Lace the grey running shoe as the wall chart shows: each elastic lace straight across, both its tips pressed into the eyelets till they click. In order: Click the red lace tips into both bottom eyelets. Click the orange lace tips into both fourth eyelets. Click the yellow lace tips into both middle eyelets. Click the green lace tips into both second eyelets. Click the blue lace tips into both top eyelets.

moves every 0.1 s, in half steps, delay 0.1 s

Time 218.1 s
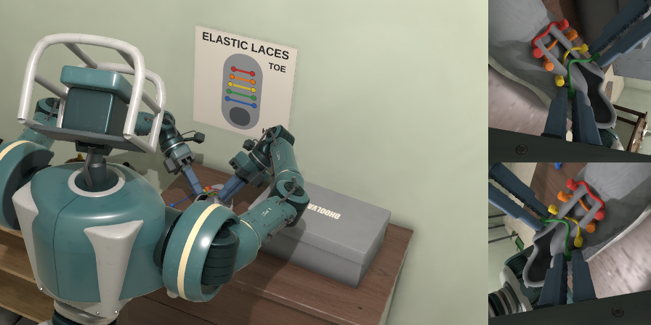C533 R501754603434571475558570542007e537712542 L486755607553563444518427435007e394700602

hold
R496504499
hold
R494506498
R494508498 L503504497
R493510496
R491510495
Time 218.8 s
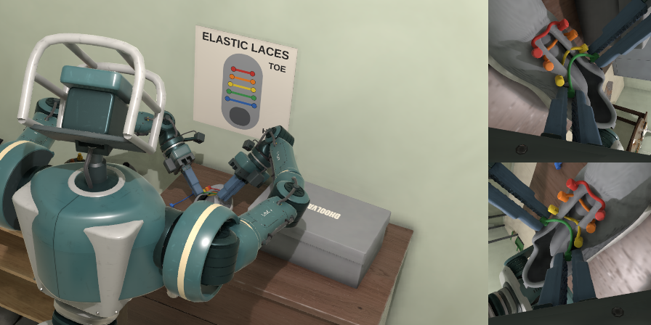C533 R500754603434570475558570542007e537712542 L486755607553563444519427435007e394700602

hold
L503502497
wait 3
R496506499 L502502499
R498504499 L501500498
R500502500 L500500500
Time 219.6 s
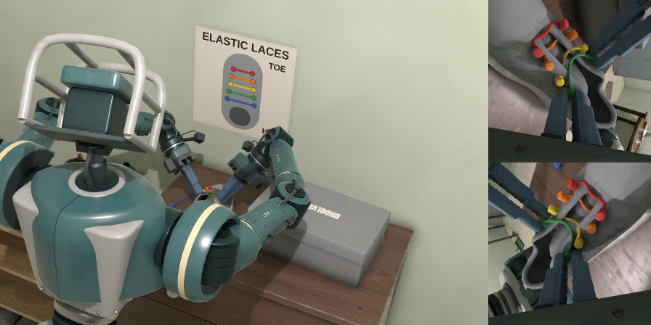C533 R500755602434570475558570542007e537712542 L486755607553564444519427435007e394700601

R500500500 L499498502
L498498501
R502500501
hold
hold
R502500501500500500505 L499498502500502500505
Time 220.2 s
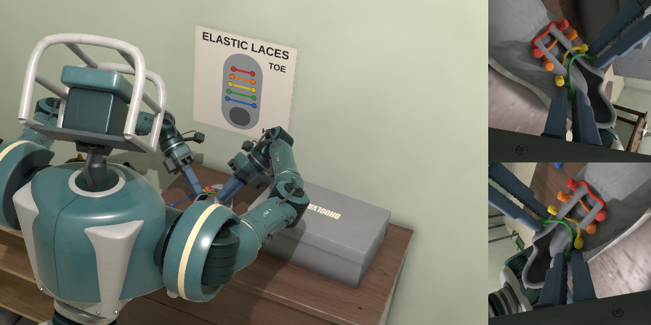C533 R500755603434570474558570542007e537712542 L486755607553563444519427435007e394700601

hold
L500500500
hold
hold
R500498500 L498500499
R504496501 L497496503
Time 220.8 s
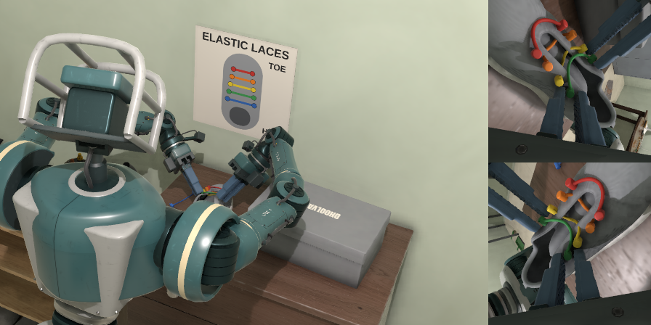C533 R500755603434570474558570542012e537712542 L486755608553563443518427434012e394700602

R508488502 L494488507
R511478505 L491478510
R513470506 L489472511
R513468506 L491468512
R510476503 L494474507
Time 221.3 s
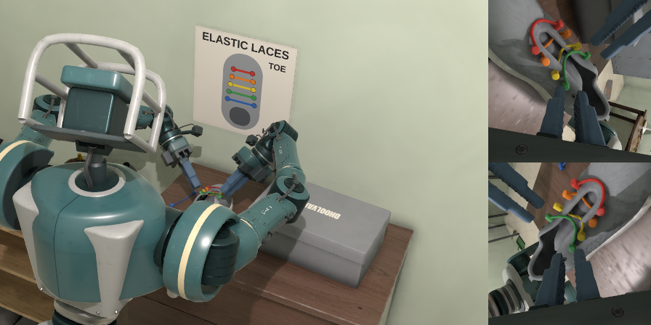C533 R503749604434570474558570542012e536709543 L484749610553563443518427434012e393698602

R506484502 L497486503
L500494500
L500498500
hold
hold
R500498500502500501511 L498502501501502502511
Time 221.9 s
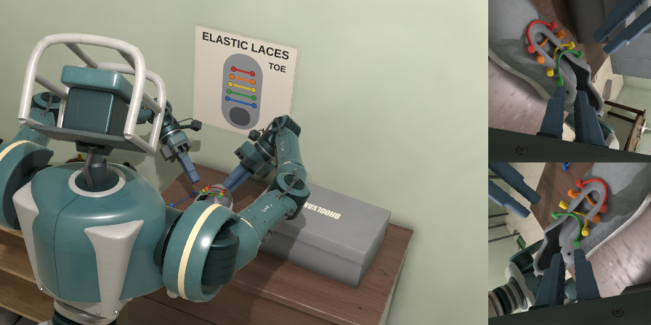C533 R504747604434570474558570542012e536708543 L483747610553563443518427434012e392697602

R502492501508502502500 L495504503503506503500
R510482501519504505500 L492508506513518506500
R517470498530506506500 L487514509520530510500
R524456496543510509500 L482518512530542512500
R528446495555512512500 L476524514538550514500e549470496
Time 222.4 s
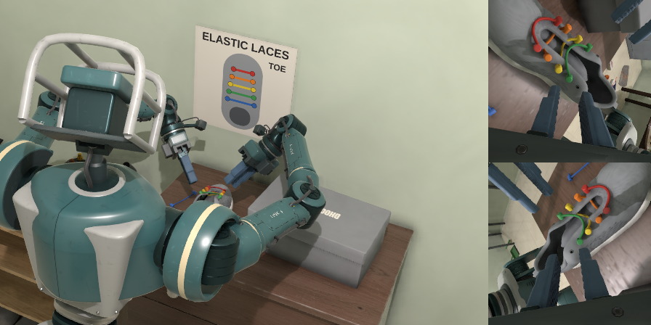C533 R507741604430571492557562553023e549709534 L480750612536574444508438422023e399694602

R530440496561512512500 L471526515544556514500
R530438496561512512500 L471528517544558512500
R530438496561512510500 L469528517545558508500
R530438496564512509500 L470528519546558506500
R528438495562512508500 L471526517547556504500
